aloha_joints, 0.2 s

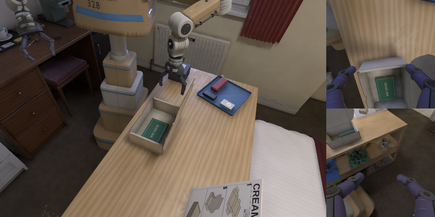R joints 111 62 -115 134 -37 -16 -157, 406 -190 270, 49 50 -71, 68 -73 -4, 67, tips 0 -42 146, 0 41 146. L joints 106 60 -120 115 -71 -1 33, 333 386 147, 2 0 -100, 34 94 1, 102, tips 0 60 146, 0 -59 147. Torso joints 571. Base. Camera 1022 420 736, -68 -6 -73, -17 98 7
[1.849, 1.043, -2.092, 2.003, -1.241, -0.014, 0.577, 0.81, 0.000, 0.060, 0.146, 0.000, -0.059, 0.147, 1.941, 1.078, -2.011, 2.342, -0.643, -0.272, -2.738, 0.53, 0.000, -0.042, 0.146, 0.000, 0.041, 0.146, 0.571, 0.000, 0.000, 0.000]

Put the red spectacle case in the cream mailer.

[1.869, 1.223, -2.108, 2.181, -1.294, -0.070, 0.538, 0.81, 0.000, 0.060, 0.146, 0.000, -0.060, 0.147, 1.941, 1.076, -2.011, 2.342, -0.644, -0.273, -2.737, 0.53, 0.000, -0.042, 0.146, 0.000, 0.041, 0.147, 0.571, 0.000, 0.000, 0.000]
